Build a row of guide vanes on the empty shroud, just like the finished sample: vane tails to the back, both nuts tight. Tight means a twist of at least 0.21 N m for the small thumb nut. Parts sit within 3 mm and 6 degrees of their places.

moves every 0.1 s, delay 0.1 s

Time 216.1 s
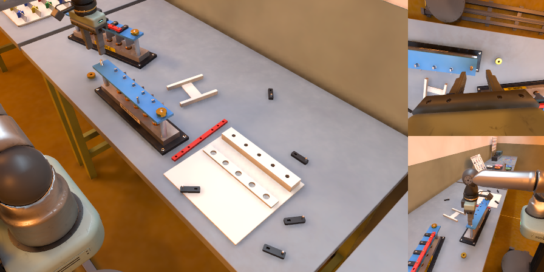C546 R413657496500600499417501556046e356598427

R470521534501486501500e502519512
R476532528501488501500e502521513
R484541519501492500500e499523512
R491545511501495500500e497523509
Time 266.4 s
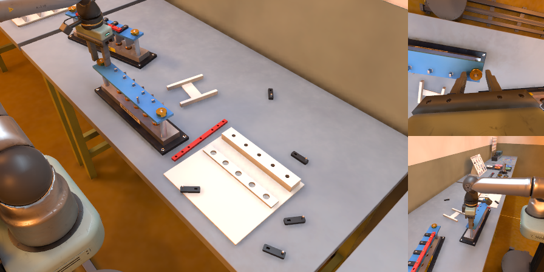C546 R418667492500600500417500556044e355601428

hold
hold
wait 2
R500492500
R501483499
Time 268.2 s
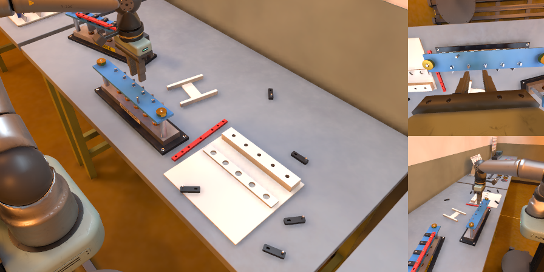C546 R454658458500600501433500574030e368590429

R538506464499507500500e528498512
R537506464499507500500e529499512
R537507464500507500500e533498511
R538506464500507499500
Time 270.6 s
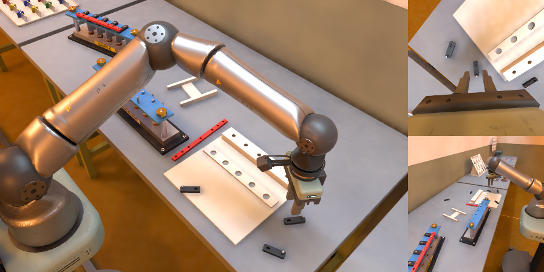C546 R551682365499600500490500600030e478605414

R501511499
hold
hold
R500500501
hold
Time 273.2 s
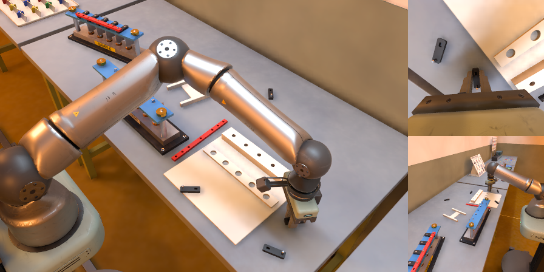C546 R552695365500600500489500599016e481612415

R500489500
R500493500
hold
hold
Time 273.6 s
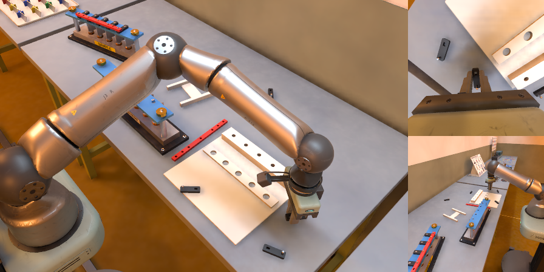C546 R552691365500600500489500599016e480610415

hold
R499491501500498500500
R495483505500494500500
R484479515500483500500
R473479525500470500500e469475519
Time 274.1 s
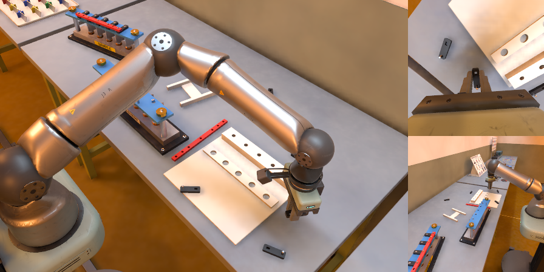C546 R551688366500600500485500599016e478607415

R465481532500463500500e462473521
R463485534500460500500e458470518
R463486534500458500500e457469513
R462485534499458501500
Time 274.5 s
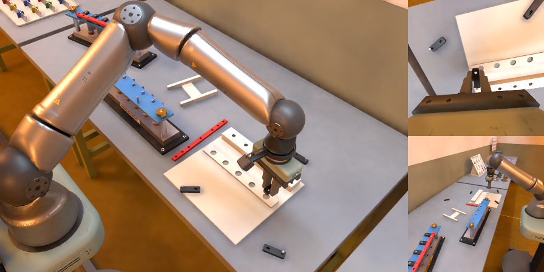C546 R534679381501600500430500571016e457591425

R462485535499459501500
R462486535500459500500
R462486534500458500500
R463486534500458501500e456474491
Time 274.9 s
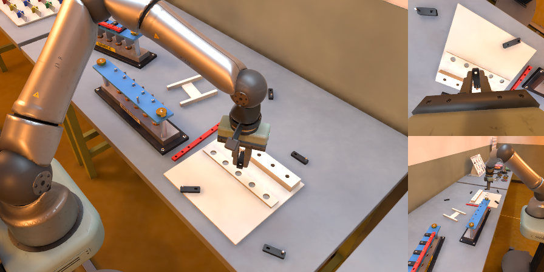C546 R517672396501600500401501514016e436576424

R463486535500459501500e458476488
R463485535500459501500e460475483
R462485534500459501500e463476479
R462486534500459500500e466478476
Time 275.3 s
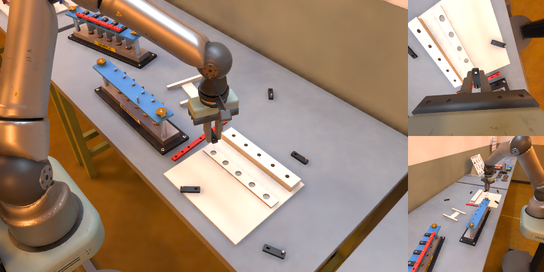C546 R503667410500600500409500458016e422568419

R463486535500459500500e470480473
R463486535500459501500e476482472
R463486535500459501500e480484471
R462486534500459500500e484486472
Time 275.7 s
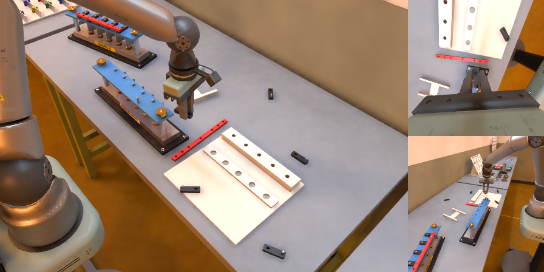C546 R486660426500600500453500412016e408559407

R462486534500459500500e489488474
R463486535500458501500e493491478
R462490535500458501500e496494485
R463496534500460500500e496497493
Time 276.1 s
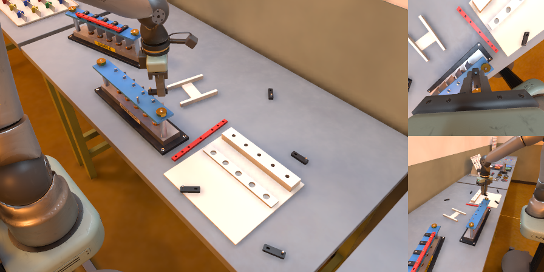C546 R469654441500600500516500401016e402554396

R470512527500468500500e496503506
R479526520500477501500e497508516
R489528511500487501500e498508518
R496522503501495500500
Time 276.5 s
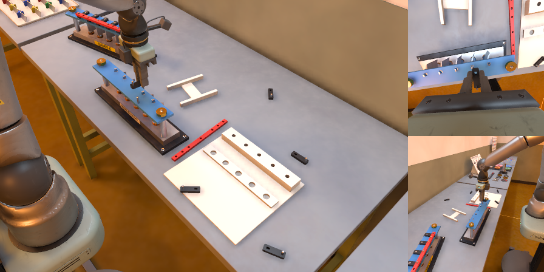C546 R455659453500600499562499422016e400555398

R499512500
hold
hold
hold
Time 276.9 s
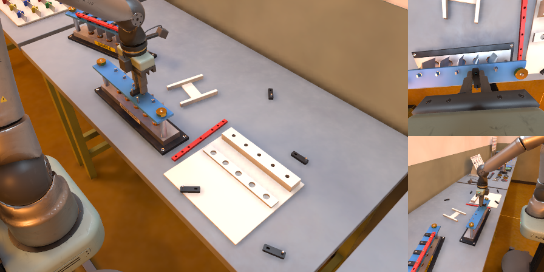C546 R454665454500600500566500424016e400556401

hold
R500501499
R499502499
R499503500
R500504500
R500505499
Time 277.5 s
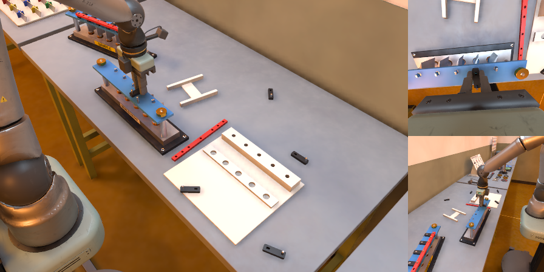C546 R454666454500600500565500424016e400556401

R500504499
R500502500
hold
hold
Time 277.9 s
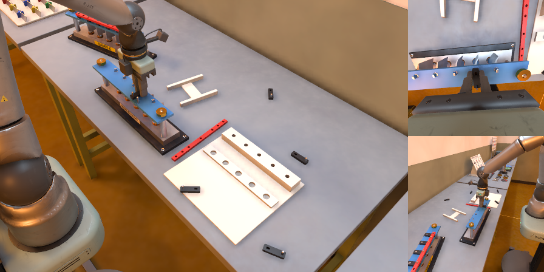C546 R454667454500600500565500424016e400557402

R500503501
R500505501499500500515
R500504500499500500509
hold
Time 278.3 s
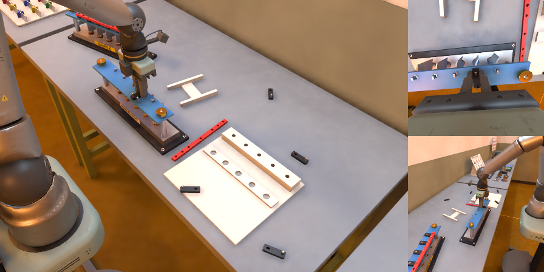C546 R454668454500600499565500424025e400558404

hold
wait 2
R500492500500500500500
R503484499500499500500
R516483494500493500500
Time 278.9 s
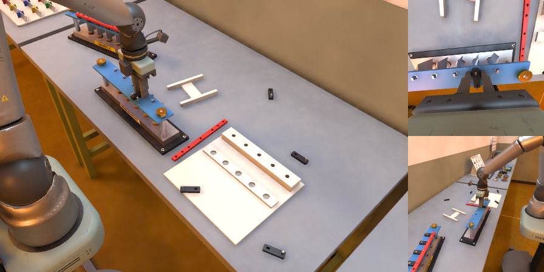C546 R454667454500600500565500424025e400557403

R532488490500487500506
R543497486500483500500
R549505483500480500500e524506513
R551508483500479500500e526509516
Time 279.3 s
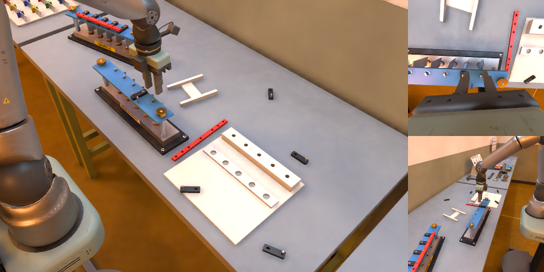C546 R469663449500600500580500440031e410557403

R551509483500478500500
R551509483500478499500
R551508483500479499500
R550508483500479500500
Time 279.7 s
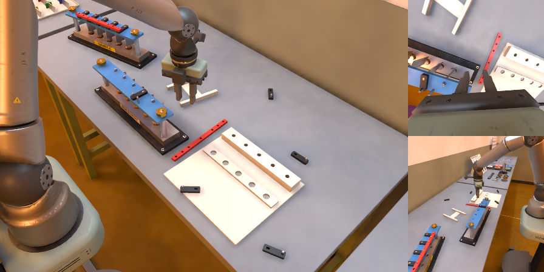C546 R489666442500600500594500466031e421560408

R551509483500479500500
R551509483501478499500e537515506
R551508483501478499500
R550508484500479499500
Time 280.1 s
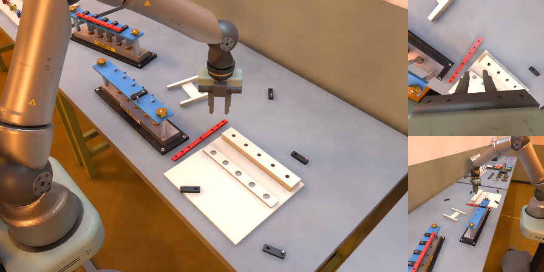C546 R515670434500600500600500503031e442568411

R551509483500479499500
R551508483500479500500
R551508483500479500500
R551509483501479499500e539526492
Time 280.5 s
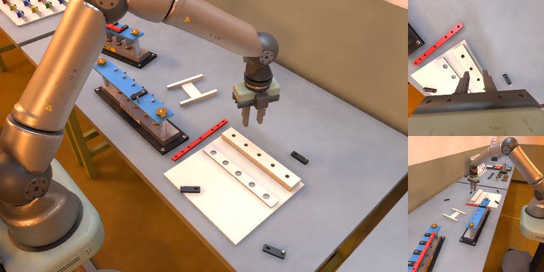C546 R535674427499600499595501532031e456575409

R550509483501479499500e538529490
R547512484500480499500e537531488
R542515486500482499500
R527518491500488499500
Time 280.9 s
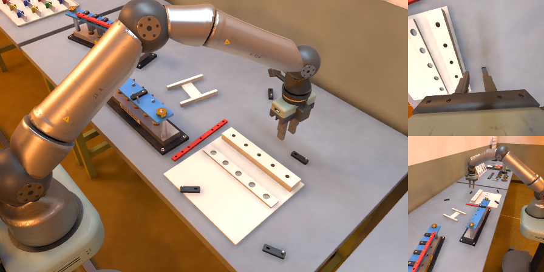C546 R557678420500600500580500560031e474589405

R512518497
R503511500500499500500
hold
hold
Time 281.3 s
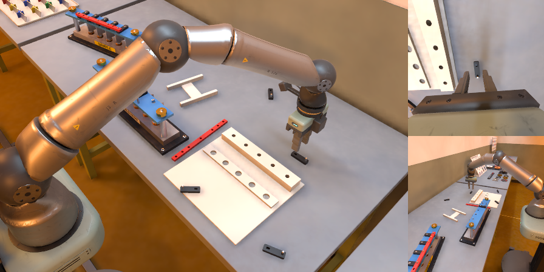C546 R565685417500600500572501569031e481597402

hold
hold
hold
R500508500
R501517500500499500500
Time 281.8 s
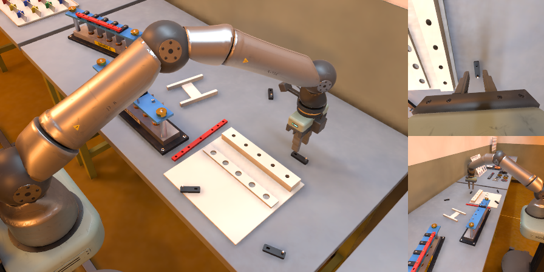C546 R565685417500600500573500569031e481596402

R501521500
R501520500
R500517500
R500514500
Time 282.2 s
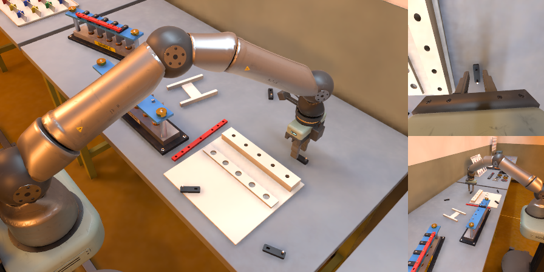C546 R565693417500600500572500569031e483600403

R500507500
hold
hold
R500500500500500500469
hold
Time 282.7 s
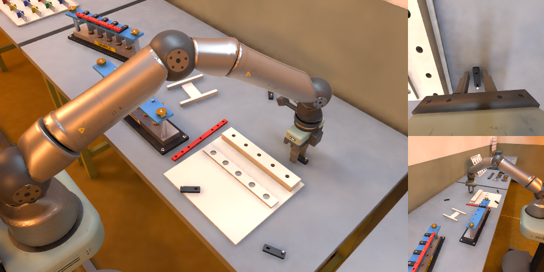C546 R565697417500600500572500569031e484602403

hold
hold
hold
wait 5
R500494500
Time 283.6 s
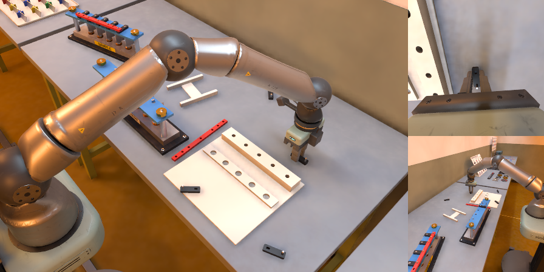C546 R565697417500600500572500569015e484602403

R500489500
R500487500
R500488501
R500493501
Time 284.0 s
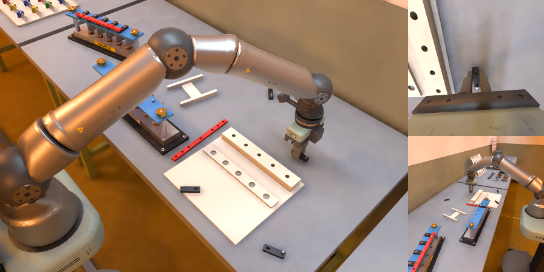C546 R565693417500600500572500569015e483600402

R500498500
hold
hold
R498492501e496496503
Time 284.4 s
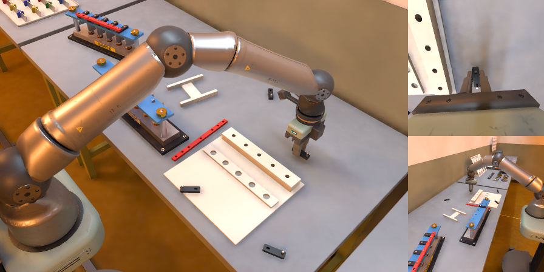C546 R565691417500600500572500569015e482599402

R494484502500502500500e491489504
R481480507500507500500e482479507
R468480512500512500500
R459482516500516500500
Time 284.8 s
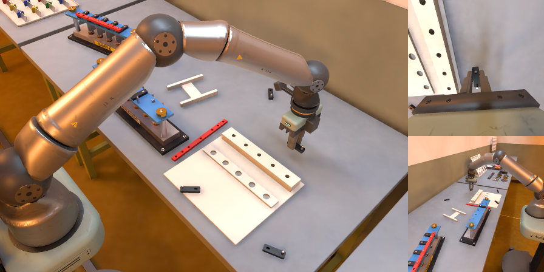C546 R559685419500600500577500564015e478594404

R455486517500518500500
R454488518500518500500
R454487518500518501500
R454487518500518501500e462479510
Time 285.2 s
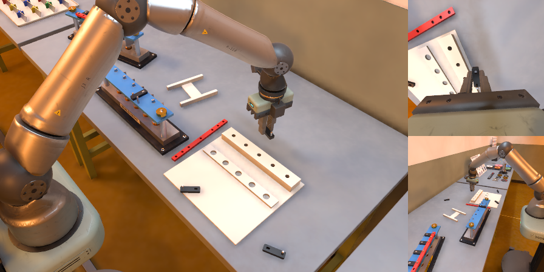C546 R537677428501600501593499537015e458577409

R454488518499517501500
R453488518499517501500
R454488517500518500500
R454488517500518500500
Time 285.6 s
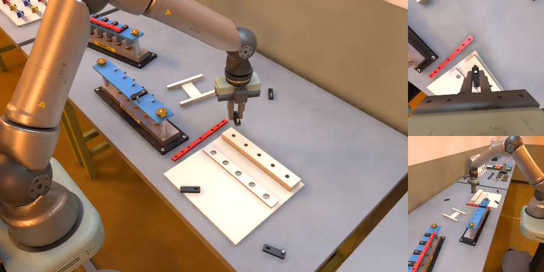C546 R518673435500600500599500514015e445571412

R454488518500518501500e464486500
R454487518500518501500
R454487518499518501500
R454488518499518501500
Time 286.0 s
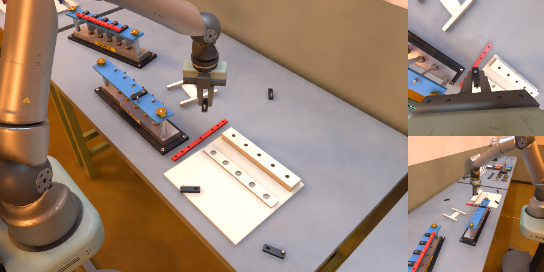C546 R497667443500600500599500486015e428563411

R454489518500517500500
R454488517500517500500
R454487518500518501500e470493490
R454488518500518501500
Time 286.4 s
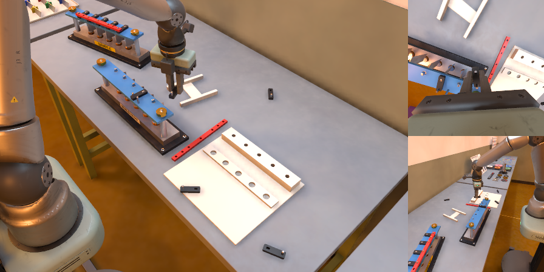C546 R477662451500600500591500459015e415558406

R454488518500518500500
R454488517500518500500
R455492518500518501500
R462504515500515501500
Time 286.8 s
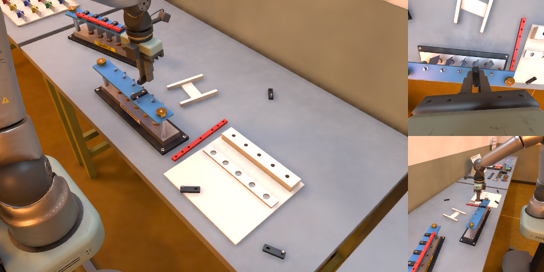C546 R456657459500600500576500436015e403556400

R470516512500512500500e482506509
R482520507500507500500
R493518502
R500510500
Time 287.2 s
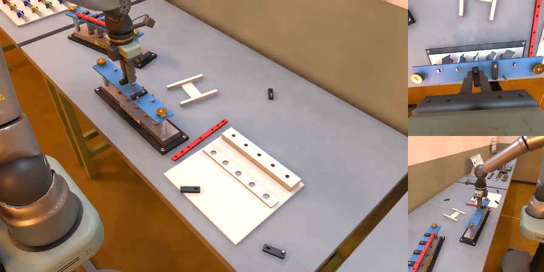C546 R445663463500600499566499425015e396557403

hold
hold
R501500500
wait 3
R501501500500501500500
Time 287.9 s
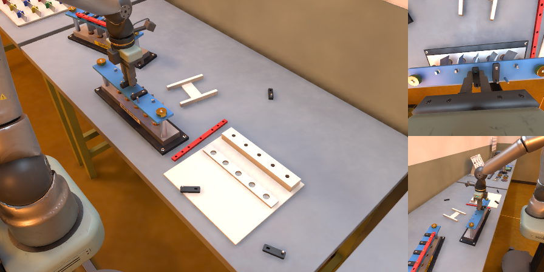C546 R445665463500600500566500425015e396558404

R501502500
R501503500
R500504500
R500504500
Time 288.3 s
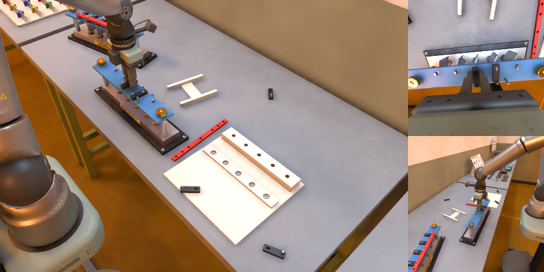C546 R445666463500600500565500424015e396559405

R500504500
R500503500
hold
hold
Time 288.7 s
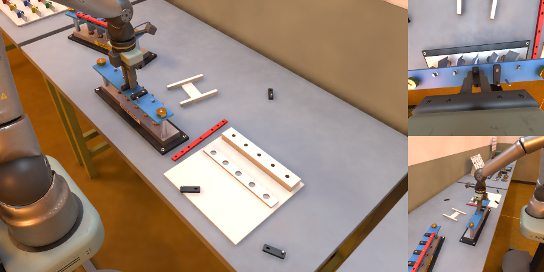C546 R445667463500600500565500424015e396559406

R500503500
R500506500500500500514
R500504500500500500510
hold
hold
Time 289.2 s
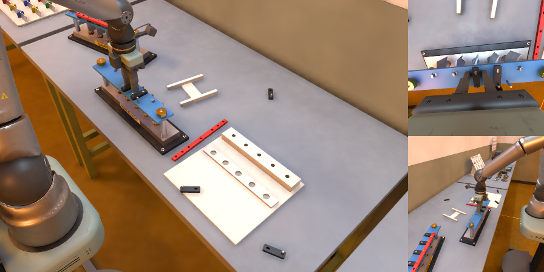C546 R445668463500600500565500424029e396559406

hold
hold
R500492500
R503484500501499500500
R516483503502497500500
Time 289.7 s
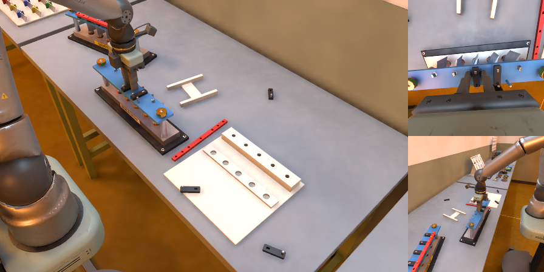C546 R445667463500600500565500424025e396559405

R530487506503494499505
R542497509504492499500
R548505510504490499500e522511522
R552509511505490498500e525513523
